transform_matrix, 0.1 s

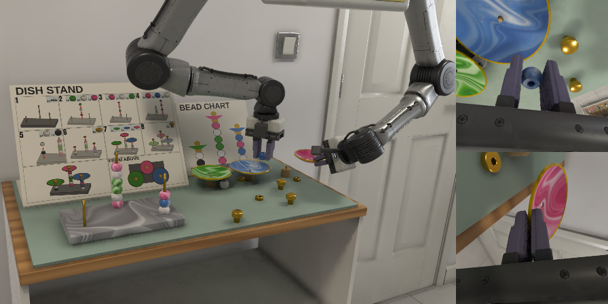R 126 -122 893, 86 9 -50, 49 6 87, 4. L 152 63 925, 1 -1 -100, -77 -64 0, 24. Base. Camera -898 745 1304, 84 -46 -29, -46 -88 5
right matrix: -0.109 0.495 0.862 0.126 0.994 0.055 0.094 -0.122 -0.001 0.867 -0.498 0.893; gripper: 0.004
left matrix: 0.642 -0.766 0.005 0.152 -0.766 -0.642 -0.005 0.063 0.007 -0.001 -1.000 0.925; gripper: 0.024
base: 0.000 0.000 0.000

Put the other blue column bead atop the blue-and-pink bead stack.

right matrix: -0.161 0.491 0.856 0.142 0.987 0.081 0.139 -0.078 -0.001 0.867 -0.498 0.890; gripper: 0.000
left matrix: 0.682 -0.732 0.001 0.134 -0.732 -0.682 0.003 0.115 -0.001 -0.003 -1.000 0.933; gripper: 0.001
